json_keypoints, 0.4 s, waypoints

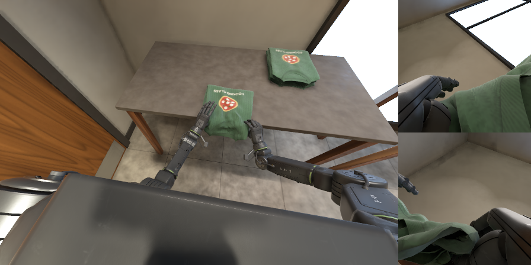R 537 -171 8, 85 40 -34, 31 14 94, 7, tips 14 33 103, 18 53 106, 3 51 105, -11 47 103, -23 46 92. L 574 14 9, 85 -39 -35, -31 15 -94, 81, tips 12 24 97, 20 -107 94, 3 -113 98, -13 -109 93, -28 -97 79. Base. Camera 119 10 586, 50 8 -86, 16 -99 0
{"right": {"points": [435.4, -219.0, 49.3, 533.1, -172.5, -4.3, 541.4, -168.7, 21.0], "thumb": [14.2, 32.7, 103.2], "index": [18.2, 53.2, 106.2], "middle": [2.7, 51.3, 105.0], "ring": [-11.4, 47.5, 103.0], "little": [-23.4, 46.2, 91.8]}, "left": {"points": [471.2, 61.2, 50.1, 557.8, 21.6, -38.6, 589.2, 6.7, 55.8], "thumb": [11.6, 23.8, 96.9], "index": [20.3, -107.4, 94.4], "middle": [3.1, -113.4, 98.1], "ring": [-13.1, -109.1, 92.8], "little": [-28.4, -97.5, 78.6]}, "base": [0.0, 0.0, 0.000]}

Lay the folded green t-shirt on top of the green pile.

{"right": {"points": [435.1, -219.7, 48.1, 533.8, -172.9, -2.6, 540.0, -170.0, 16.2], "thumb": [15.2, 50.9, 94.8], "index": [17.0, 36.2, 100.1], "middle": [3.3, 44.9, 102.1], "ring": [-10.9, 44.3, 101.8], "little": [-23.4, 46.1, 91.8]}, "left": {"points": [460.9, 61.7, 65.7, 547.8, 22.0, -22.6, 578.9, 7.1, 71.9], "thumb": [11.6, 23.8, 97.0], "index": [20.3, -108.1, 93.9], "middle": [3.2, -112.6, 98.3], "ring": [-13.2, -109.1, 92.8], "little": [-28.4, -97.6, 78.7]}, "base": [-0.9, -0.4, 0.000]}
